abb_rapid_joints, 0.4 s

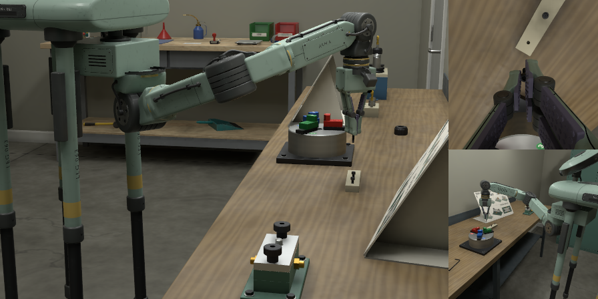R joints 27 107 -77 84 106 -104 -74, 745 164 125, 1 0 -100, -71 -70 -1, 4. Torso joints 617. Base. Camera 1251 -1548 492, -44 87 -23, 89 45 -1
MoveAbsJ [26.8,107.4,-76.8,83.6,106.2,-104.2,-73.8], vmax, fine, tool0;
g_MoveTo 4.3;
Set_torso [617.3];
Set_base [0.0,0.0,0.0];

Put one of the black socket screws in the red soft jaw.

MoveAbsJ [18.7,112.5,-74.0,80.8,110.6,-108.0,-66.1], vmax, fine, tool0;
g_MoveTo 0.0;
Set_base [-0.1,-0.1,0.0];
